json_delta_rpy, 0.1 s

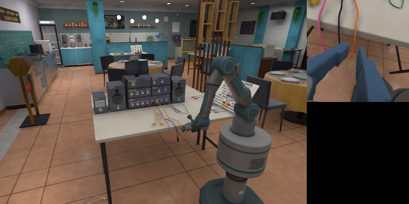R 177 378 799, 76 9 -64, 8 -100 -5, 22. Base. Camera -1006 892 1511, 91 -20 -36, -21 -98 -1

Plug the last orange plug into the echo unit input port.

{"arm": {"position": {"x": -0.1, "y": 0.1, "z": -5.8}, "rotation": {"roll": -0.9, "pitch": -0.5, "yaw": 0.7}}}
